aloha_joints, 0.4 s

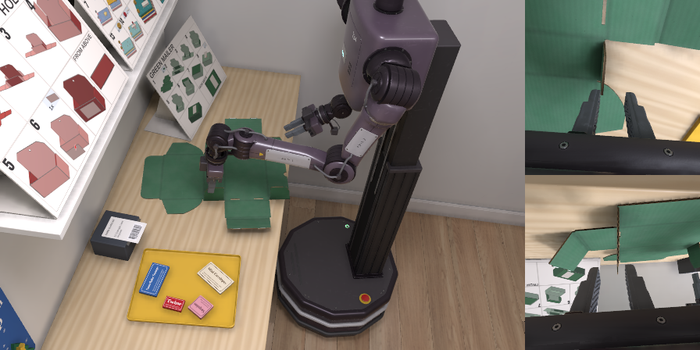R joints -64 5 -20 118 20 5 -4, 255 -150 93, 85 -1 -53, 1 100 0, 28. L joints 14 -2 -18 83 3 -88 15, 537 104 99, 14 0 -99, 0 100 0, 28. Torso joints 874. Base. Camera 530 1224 1349, -9 -68 -73, -100 9 5
[0.241, -0.031, -0.306, 1.441, 0.047, -1.544, 0.257, 0.25, -1.108, 0.088, -0.343, 2.055, 0.345, 0.095, -0.073, 0.26, 0.874, 0.000, 0.000, 0.000]

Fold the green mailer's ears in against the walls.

[0.239, -0.032, -0.302, 1.440, 0.045, -1.537, 0.254, 0.25, -1.008, 0.031, -0.367, 1.698, 0.368, 0.633, -0.008, 0.26, 0.874, 0.000, 0.000, 0.000]
